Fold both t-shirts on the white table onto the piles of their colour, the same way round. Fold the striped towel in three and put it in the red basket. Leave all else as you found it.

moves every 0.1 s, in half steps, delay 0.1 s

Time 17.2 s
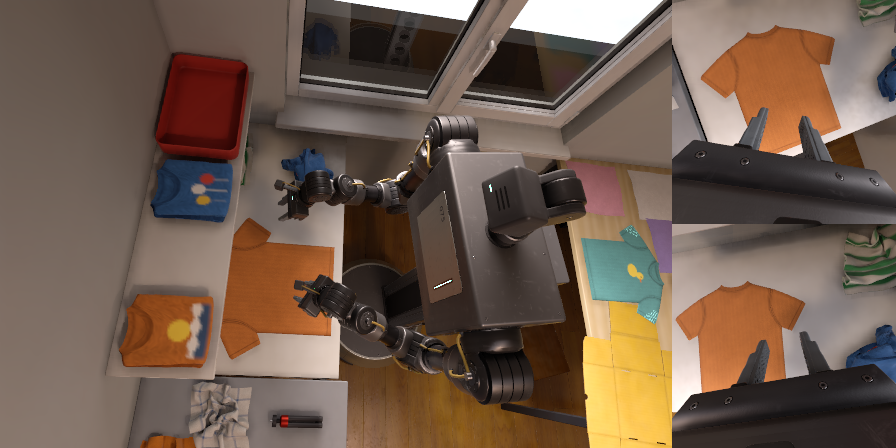C569 R494791364453588497493500600044e589777377 L512789300461588526555500583044e596776256

hold
R500502500 L500502500
R500512500e500512500 L500512500e500512500
R500526500e500528500 L500526500e500528500
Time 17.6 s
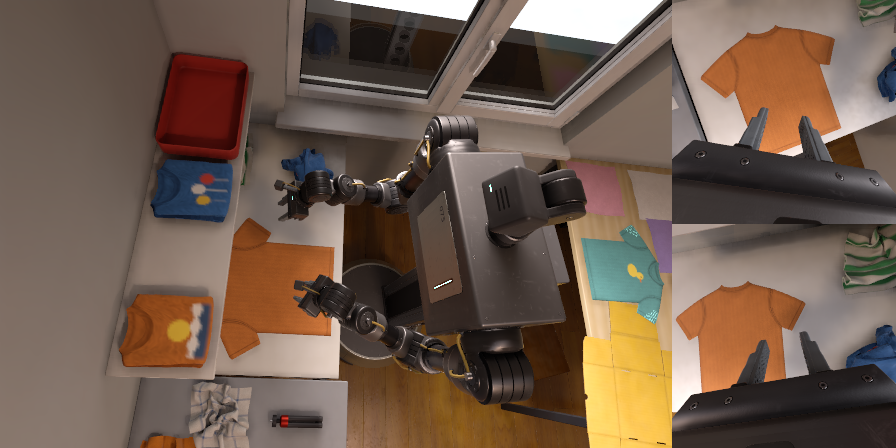C569 R494791364453588497492500600044e589777377 L512789300461588526555500583044e596776257

R500540500e500540500 L500540500e500540498
R500552500e504542501 L500552500e503544497
R500554500e506542501 L500554500e503544497
R500544500e502542500 L500544500e502542498
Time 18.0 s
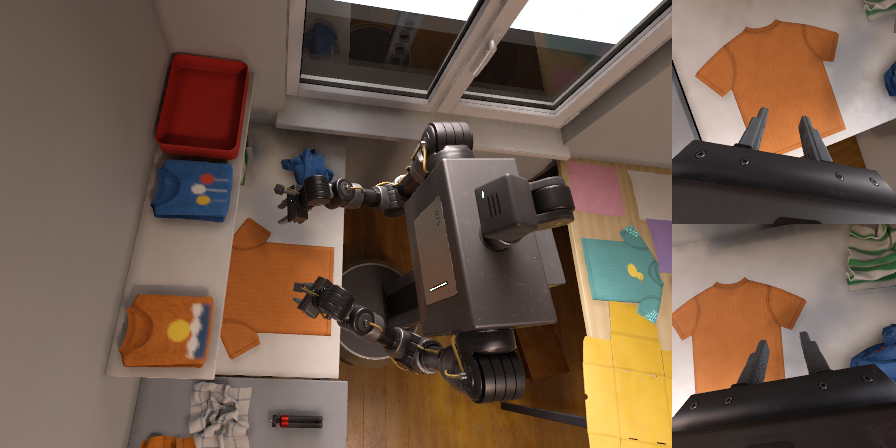C569 R494800364453588497492500600044e589784377 L512797300461588526555500584044e597783256

R502538500e500540500 L500538500e500540500
R500538500e500540500 L500538500e500540500
R500542500e500542500 L500542498e500542500
R500534500e496542499 L500534500e497542503
